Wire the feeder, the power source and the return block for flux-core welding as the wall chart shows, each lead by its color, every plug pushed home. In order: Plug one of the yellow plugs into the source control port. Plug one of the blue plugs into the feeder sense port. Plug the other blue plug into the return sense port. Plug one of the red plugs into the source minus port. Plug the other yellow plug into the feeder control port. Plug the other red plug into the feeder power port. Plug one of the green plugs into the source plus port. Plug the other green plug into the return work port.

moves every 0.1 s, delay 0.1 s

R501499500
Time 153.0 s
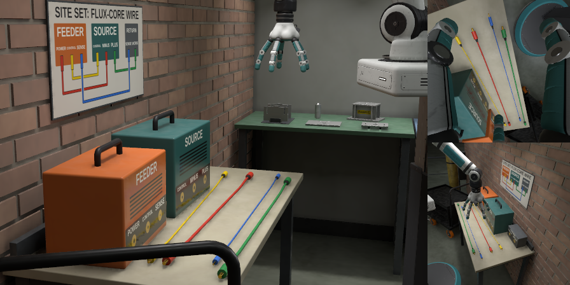C512 R561537769500600500506500400158t500410647i585472647m553573647r447573647l415472647e618417708

B501502495
B505507482
B510514465
B514520450
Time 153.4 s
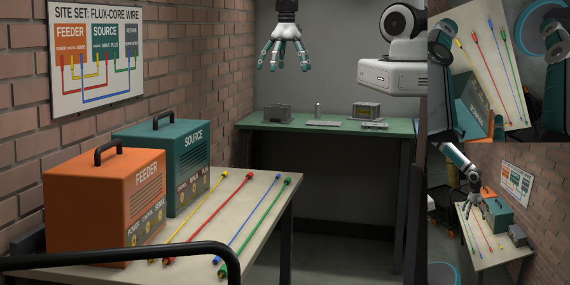C512 R563537771500600500502500400158t500410647i585472647m553573647r447573647l415472647e618417708

B517524440
B518526435
B518525435
R500500500 B517522441
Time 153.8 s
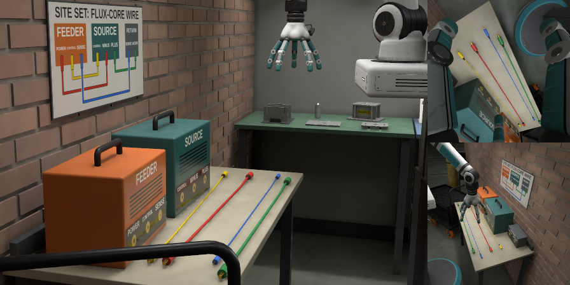C512 R572537774500600500484500401158t500410647i585472647m553573647r447573647l415472647e615417704

B514518452
B509513466
B504507483
hold
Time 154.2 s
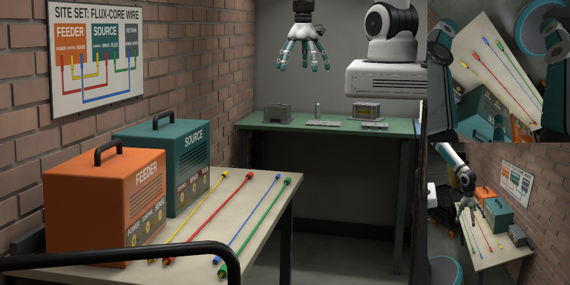C512 R578537777500600500472500404158t500410647i585472647m553573647r447573647l415472647e612417701

hold
hold
hold
hold
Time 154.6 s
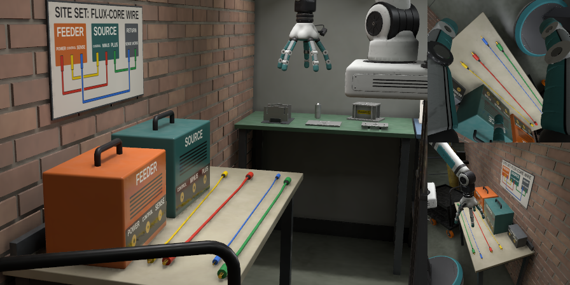C512 R579537777500600500472500404158t500410647i585472647m553573647r447573647l415472647e612417701

hold
hold
hold
R491501502500506500500t500503500i497501500m498498500r502498500l503501500
R481502505500514500500t500506500i494502500m496495500r504495500l506502500
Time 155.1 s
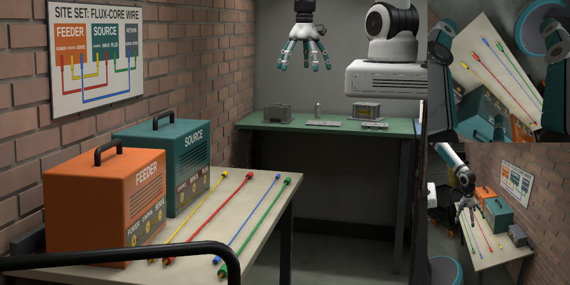C512 R578537777500600500472500404158t500410647i585472647m553573647r447573647l415472647e612417701

R473504507500521500500t500509500i492503500m495493500r505493500l508503500
R470504508500526500500t500510500i491503500m494492500r506492500l509503500
R472504507500528500500t500509500i490503500m494492500r506492500l510503500
R475503506500528500500t500507500i490503500m494491500r506491500l510503500
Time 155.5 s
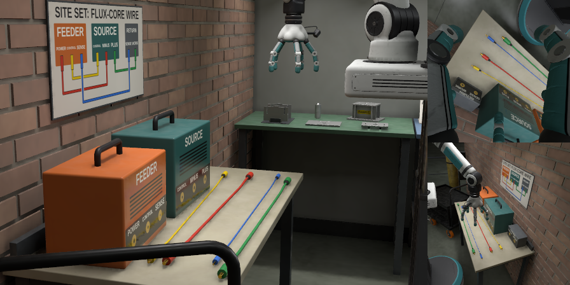C512 R568539780500600500445500416144t500420647i576475647m547565647r453565647l424475647e607419705

R476503506501528501500t500505500i490503500m494491500r506491500l510503500
R478503505501528501500t500505500i490503500m494491500r506491500l510503500
R479504504500528500500t500506500i490504500m494491500r506491500l510503500
R479504504500528500500t500507500i490504500m494491500r506491500l510504500
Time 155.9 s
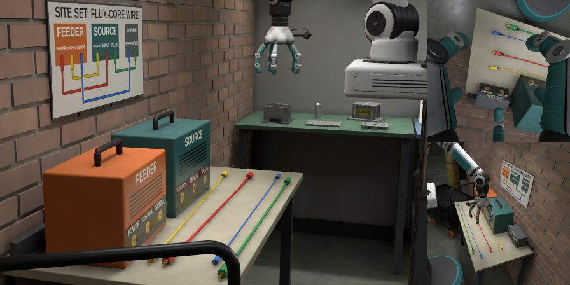C512 R557541783500600500415500447121t500428647i564479647m539554647r461554647l436479647e602422710

R480504503500528501500t500508500i489504500m493491500r507491500l511504500
R481503503500528501500t500509500i489503500m493491500r507491500l511504500
R481504502500528500500t500509500i489503500m493491500r507491500l511503500
R481505502501528500500t500509500i489503500m493491500r507491500l511503500
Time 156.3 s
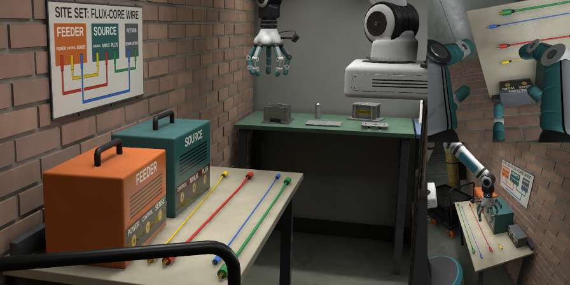C512 R548543784500600500401500486097t500438647i552484647m532544647r468544647l448483647e597426714

R481505502501528500500t500509500i489504500m493490500r507490500l511503500
R481505501500528501500t500509500i489504500m493490500r507490500l511504500
R481505501500528501500t500510500i494502500m497495500r503495500l506502500
R481506501500528500500t500511500i494502500m497495500r503495500l506502500
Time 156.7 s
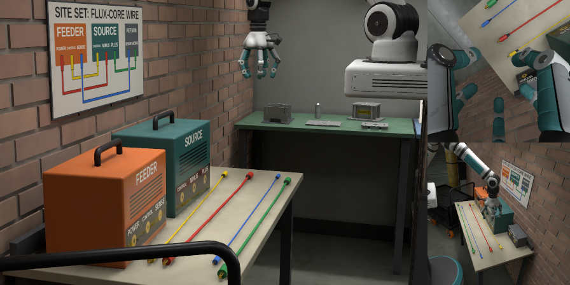C512 R539545785500600500404500528071t500450647i539488647m524532647r476532647l461487647e591429716

R480507500500528500500t500511500
R480507500500528500500t500506500
R479507500501528501500t500506499
R479507500501528501500i494502498m496495498r504495498l506502498
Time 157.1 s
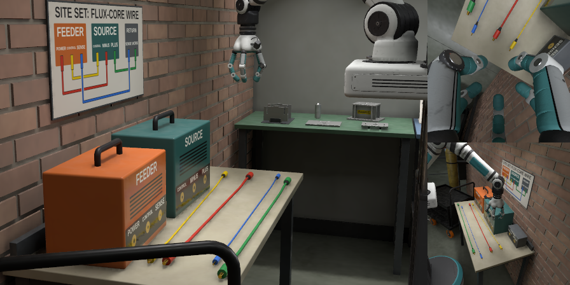C512 R530549786501600499424501565056t500462647i533489647m521528647r479528647l467489647e586434719

R478508499500528500500t500503500i499500500m499500500r501500500l501500500
R476509500500529500500m500501500r500501500
R473510500500528501500
R472511499500526501500
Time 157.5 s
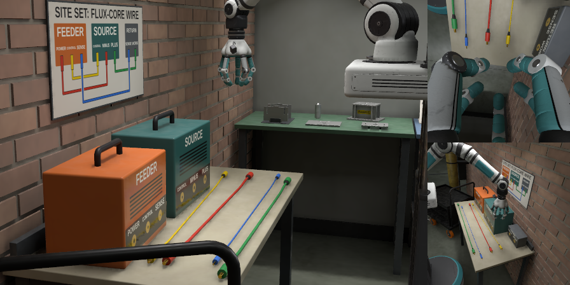C512 R519553786501600500459501591050t500466647i531490647m519526647r481526647l469490647e580440721

R476509499501521500500i501500500l499500500
R482506500501514500500
R491503500500507501500
hold
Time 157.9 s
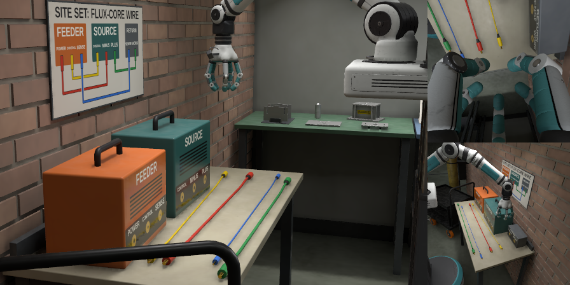C512 R508557786501600500489500599052t500466647i532490647m520528647r480527647l468489647e573446723

hold
hold
hold
hold
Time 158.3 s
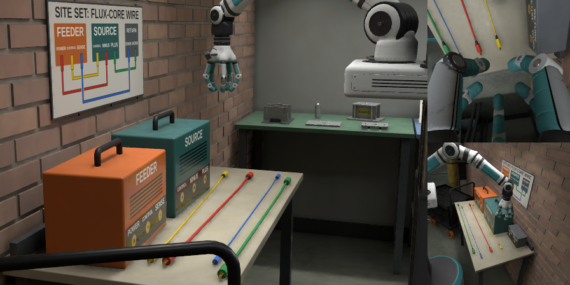C512 R508557786500600500491500600052t500466647i532490647m520528647r480528647l468489647e573447723

R502498499
hold
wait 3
R501501499
R501505499e499508500
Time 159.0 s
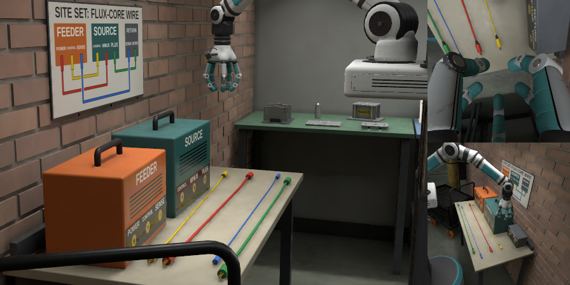C512 R508557786500600500491500600052t500466647i532490647m520528647r480528647l468489647e573447723

R501511499e499514500
R501515499e499518500
R501518499e499520500
R501523499e498523501
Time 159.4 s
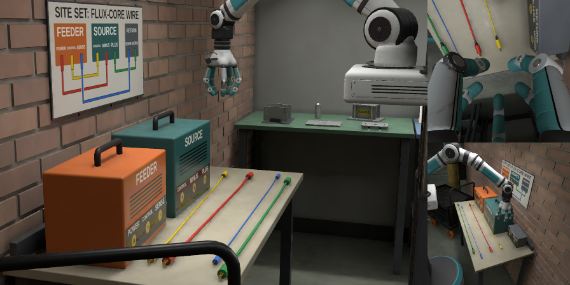C512 R508562786500600500491500600052t500466647i532490647m520528647r480528647l468489647e573451723

R501525500e498524501
R501522500e499523501
R501521500e499522500
R501519499e499521500
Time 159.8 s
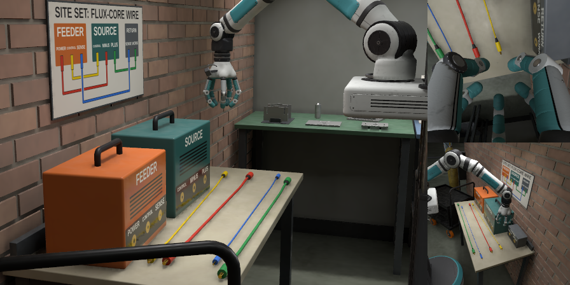C512 R508572786500600500491500600052t500466647i532490647m520528647r480528647l468489647e573461724

R501519499e499521500
R501518499e499521500
R501519499e499521500
R501518499e499521500
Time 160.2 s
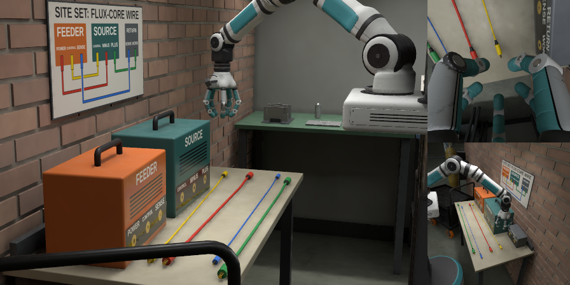C512 R508581786500600500491500600052t500466647i532490647m520528647r480528647l468489647e573470724

R501520500e499522500
R501519500e499522500
R501520499e499522500
R501520499e499522500
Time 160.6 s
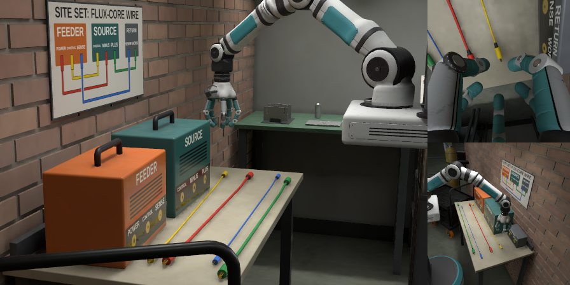C512 R508590786500600500491500600052t500466647i532490647m520528647r480528647l468489647e573479724

R501521499e499522500
R501520500e499522500
R501519500e499522500
R501520499e499522500
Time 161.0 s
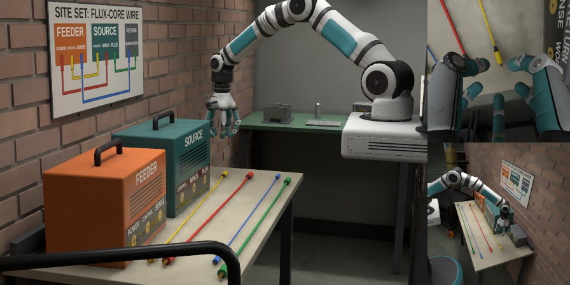C512 R508600786500600500491500600052t500466647i532490647m520528647r480528647l468489647e573488724

R501519499e499521500
R501518499e499521500
R500519500e499522500
R501520500e499522500
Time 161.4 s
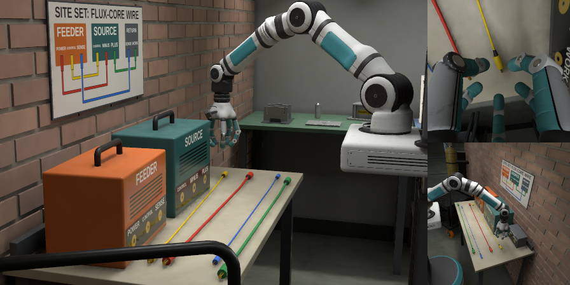C512 R508608786500600500491500600052t500466647i532490647m520528647r480528647l468489647e573497724

R501519499e499521500
R501515499e500519499
R501510499e500516499
R501505500e500510499
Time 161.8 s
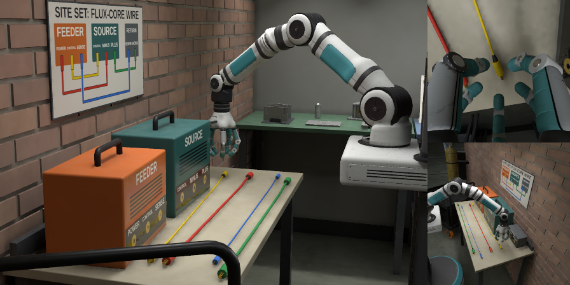C512 R508617786500600500491500600052t500466647i532490647m520528647r480528647l468489647e573506723

hold
hold
R504510498
R507520496
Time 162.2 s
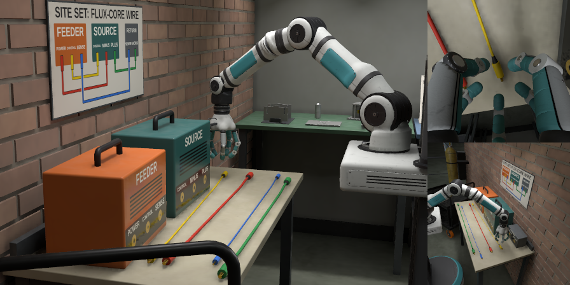C512 R508618786500600500491500600052t500466647i532490647m520528647r480528647l468489647e573508723

R509529496
R509533496
R506529497
R503521498501500500500
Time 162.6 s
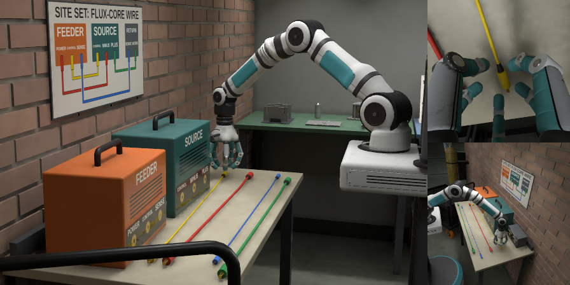C512 R511630785500600500491500600052t500466647i532490647m520528647r480528647l468489647e572511725

R501510499
R501503499
R501499500500500500500
hold
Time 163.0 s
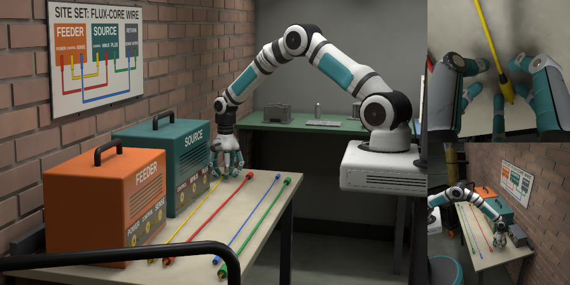C512 R512636784500600500491500600052t500466647i532490647m520528647r480528647l468489647e571513726

hold
R500500499
R501502499
R501502500
R501502500
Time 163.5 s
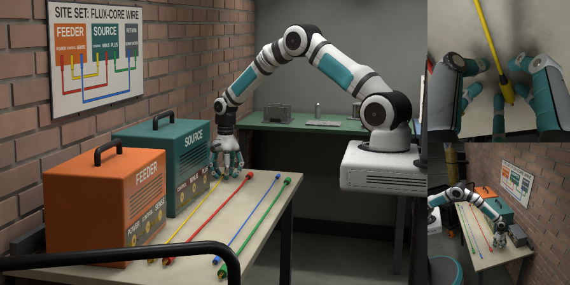C512 R512636784500600500491500600052t500466647i532490647m520528647r480528647l468489647e571514726

R501502500
R501503499
R501504499
R501499500
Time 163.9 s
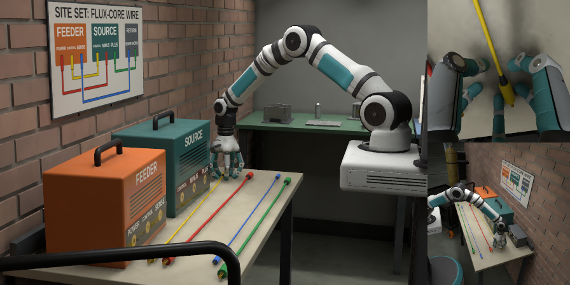C512 R512637785500600500491500600052t500466647i532490647m520528647r480528647l468489647e570514727

hold
hold
R501499499
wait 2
R500500498
R499501497t500502500i498500500m499498500r501498500l502501500
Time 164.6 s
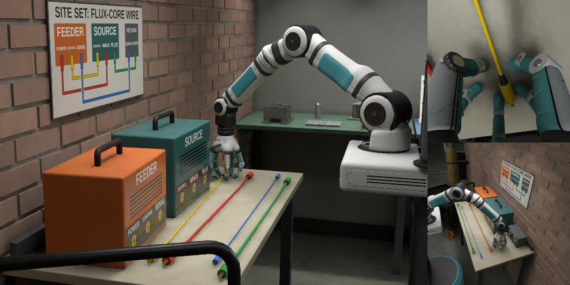C512 R512637785500600500491500600052t500466647i532490647m520528647r480528647l468489647e570514727

Rt500506500i495501500m497496500r503496500l505502500
Rm497496500r503496500
Rt500506500i495501500m497496500r503496500l505501500
Rt500506500i495502500m497496500r503496500l505501500
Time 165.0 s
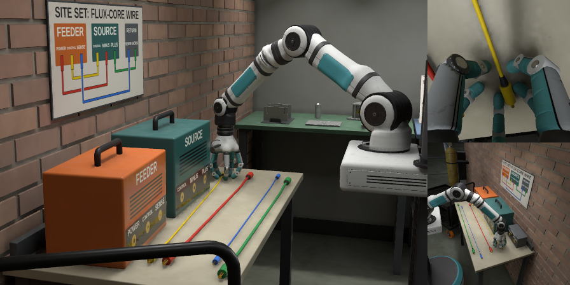C512 R511637784500600500491500600044t500471647i529491647m518525647r482525647l471491647e570514726

Rt500505500i495502500m497496500r503496500l505502500
Rt500506500i495502500m500500499r504495500l505502500
Rt500506500i495501500m500501500l505502500
Rt500506500i495501500r504495500l506502500
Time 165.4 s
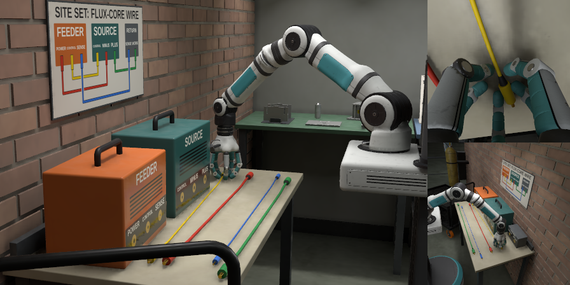C512 R511637784500600500491500600036t500476647i524492647m516522647r483522647l476492647e570514726

Rt500506500i495502500r504495500l506502500
Rt500506500i495502500r505495500l506502500
Rt500506499i499500499r505495499l506502499
Rt500506499i500500499r505494499l506502499
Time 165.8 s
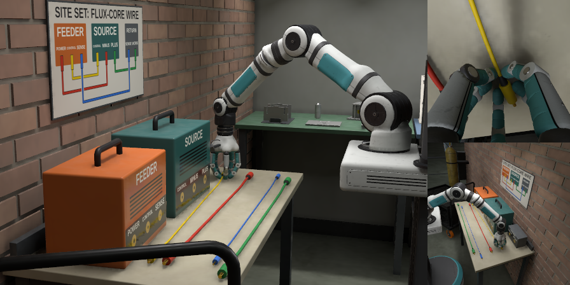C512 R511637784500600501491499600028t500484647i519494647m518523647r487517648l483495647e570514726

Rt500507499r505494498l506502499
Rr505495499l505501500
Rt500500499r505495499l505501500
Rt500499499r505495499l506501499
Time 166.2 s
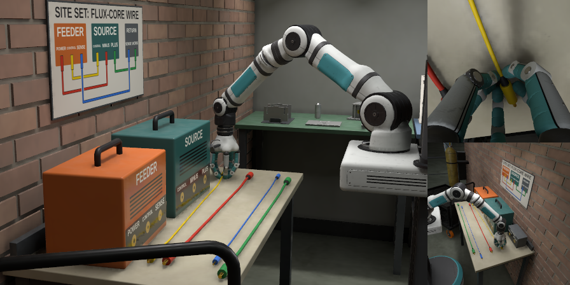C512 R511637784500600501491499600022t500490647i520494647m518524647r489512647l488497647e570514726

Rr506495499l508502501
Rr506494499l508502501
Rr507493499l509503499
Rr509491499
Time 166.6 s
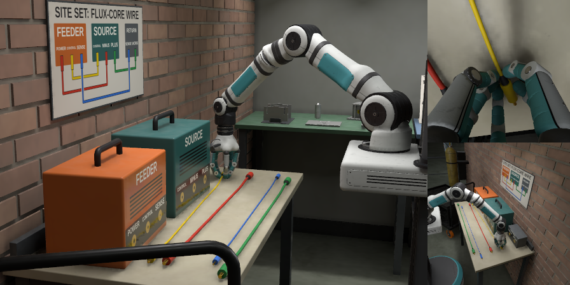C512 R512636784500600501491499600022t500488647i521494647m518524647r490511650l493498650e570514726

Rr509490498l507502497
Rr509491496
Rt500506497i492502497m494494497r511489493l510505495
Rt500516490i478506487m485482489r520477481l525510484
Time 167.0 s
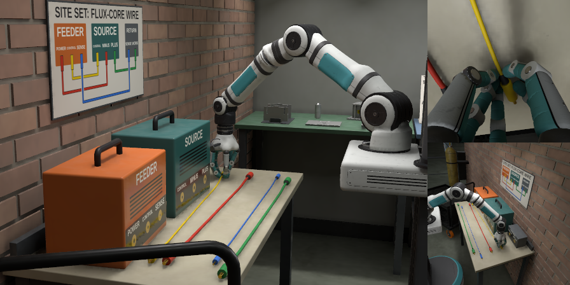C512 R511636784500600501491499600021t500486648i521494647m519523647r492507652l495496650e570514726

Rt500525483i467510477m478473479r527467467l537515470
Rt500527481i466511473m477472476r530464461l540515465
Rt500525482i468510475m478476479
Rm478480481r530463461l539513466
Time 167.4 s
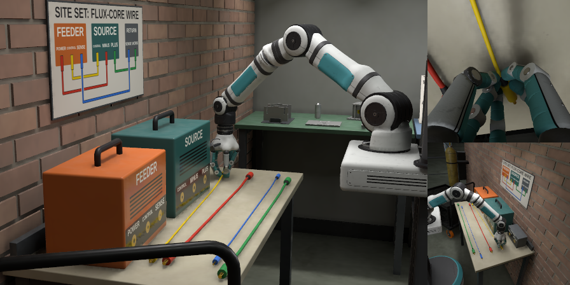C512 R511636785500600501491499600013t500490646i517496645m517513643r491507652l497499649e570514726

hold
R501506498m480487485
hold
hold
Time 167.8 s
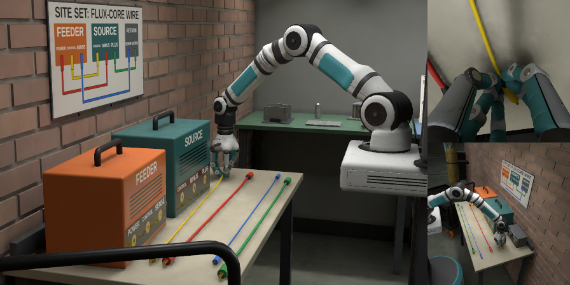C512 R512636784500600501491499600009t500491645i517497645m516507641r492508652l498500649e570514726

hold
R501507498
hold
hold
Rr530462462
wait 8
R501497498
R502486495499498500500
R508473485499492501500m479486484
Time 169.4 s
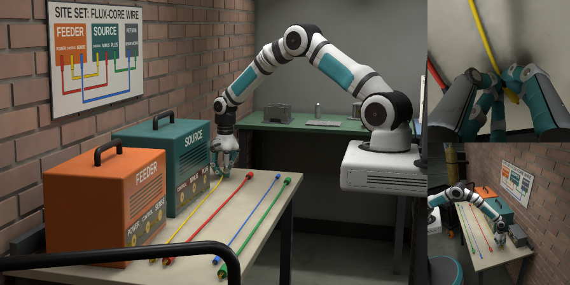C512 R512636784501600501491499600009t500491645i517497645m516507641r492509652l498500648e570513726

R516466472500484502500
R518469464501477502500
R516477460501473501500
R510483460500472501500
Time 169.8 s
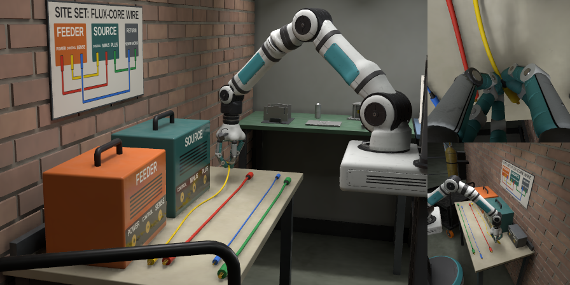C512 R517624774498600501469498595009t500491645i517497645m516507641r492509652l498500648e577500717

R506487461500472501500
R503489461501471501500
R500490461502471502500
R499491460502472502500
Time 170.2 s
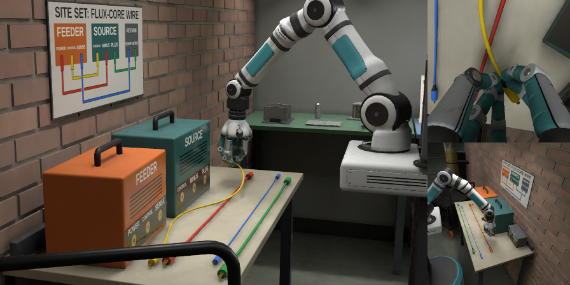C512 R520618757496600502432496574009t500491645i517497645m516507641r492509652l498500648e583490707

R498492459501472501500
R496493455502471501500
R495493451502473501500
R495494447501479501500
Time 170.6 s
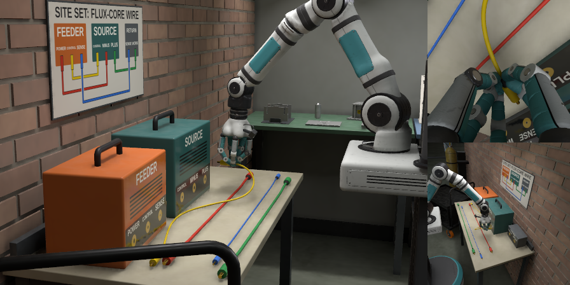C512 R518615739493600503408492538009t500491645i517497645m516507641r492509652l498500648e588484697

R495496445501486500500
R496498444500493500500
R496500444
R497504444
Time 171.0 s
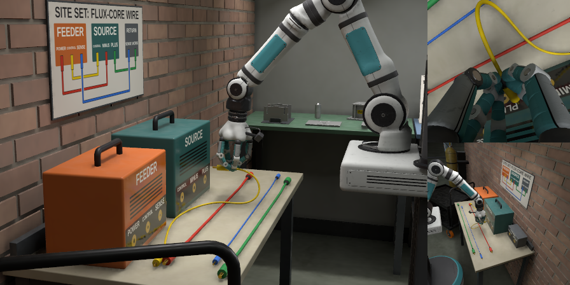C512 R516613715492600503402491516010t500491645i517497645m516507641r492509652l498500648e591481687

R497506444
R497509445
R498512447
R498518451
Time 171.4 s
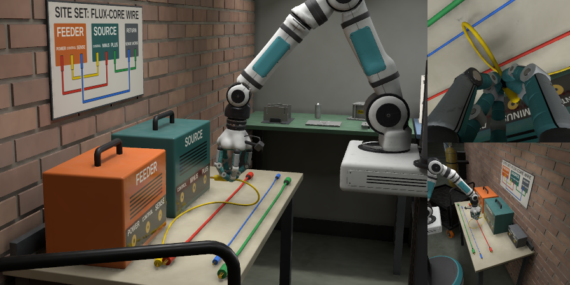C512 R514616690492600503402491516010t500491645i517497645m516507641r492509652l498500648e590480679

R496522459
R493521475
R492515490
R496507498
